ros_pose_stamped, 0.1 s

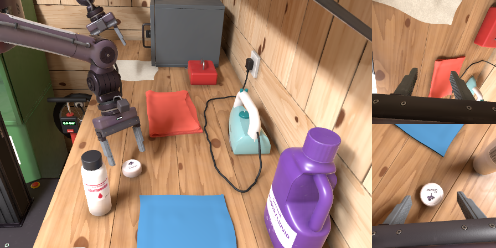R 524 -408 62, 25 -32 -91, -80 -60 -1, 85. L 445 118 182, 48 -14 -87, 88 14 46, 60. Camera 614 -1043 584, 9 83 -55, 100 -8 4
right_pose: {position: {x: 0.5244, y: -0.4077, z: 0.0619}, orientation: {x: 0.874, y: -0.438, z: 0.188, w: 0.091}}
right_gripper: {position: 0.0850}
left_pose: {position: {x: 0.4454, y: 0.1183, z: 0.1820}, orientation: {x: 0.645, y: 0.719, z: 0.113, w: 0.232}}
left_gripper: {position: 0.0604}

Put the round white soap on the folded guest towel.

right_pose: {position: {x: 0.5258, y: -0.4059, z: 0.0559}, orientation: {x: 0.875, y: -0.438, z: 0.186, w: 0.092}}
left_pose: {position: {x: 0.4455, y: 0.1185, z: 0.1820}, orientation: {x: 0.645, y: 0.719, z: 0.113, w: 0.233}}
